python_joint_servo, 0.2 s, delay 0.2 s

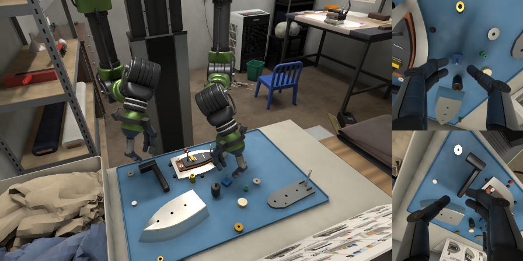R joints -15 -7 131 -34 -100 -132, 417 -196 952, 0 1 -100, -69 73 1, 28, tips 0 -23 146, 12 22 147, -12 22 147. L joints -29 7 102 -31 -84 -130, 505 44 873, -2 0 -100, 91 41 -2, 34, tips 0 26 146, 12 -25 147, -12 -25 146. Torso joints 654. Base. Camera 975 -220 1419, -76 27 -59, 36 93 -4
right.servo_j([-0.254, -0.128, 2.285, -0.596, -1.737, -2.300])
right.gripper.move(0.028)
right.move_thumb(0.000, -0.023, 0.146)
right.move_index(0.012, 0.022, 0.147)
right.move_middle(-0.012, 0.022, 0.147)
left.servo_j([-0.512, 0.115, 1.773, -0.537, -1.465, -2.264])
left.gripper.move(0.034)
left.move_thumb(0.000, 0.026, 0.146)
left.move_index(0.012, -0.025, 0.147)
left.move_middle(-0.012, -0.025, 0.146)
torso.move(0.654)
base.move(0.000, 0.000, 0.000)

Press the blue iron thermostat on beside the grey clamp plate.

right.servo_j([-0.239, -0.122, 2.286, -0.605, -1.745, -2.307])
right.gripper.move(0.027)
left.servo_j([-0.512, 0.113, 1.766, -0.535, -1.453, -2.257])
left.move_thumb(0.000, 0.025, 0.146)
